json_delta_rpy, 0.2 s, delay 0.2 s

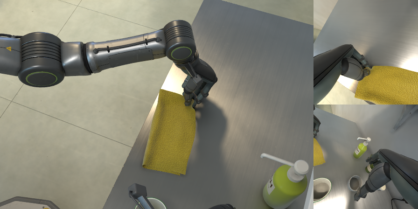R 644 -296 219, 0 0 -100, 100 0 0, 114, tips 18 -13 147, 25 124 148, 5 125 149, -15 125 145, -33 123 122. L 793 84 20, -37 -13 -92, -92 -6 38, 0, tips 18 -48 148, 26 -63 150, 4 -62 149, -15 -58 145, -33 -59 130. Camera 526 -393 965, 16 47 -87, 93 -38 -3

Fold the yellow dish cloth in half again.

{"right": {"position": {"x": 0.0, "y": 0.1, "z": 0.0}}, "left": {"position": {"x": 0.9, "y": 0.8, "z": -0.4}}}
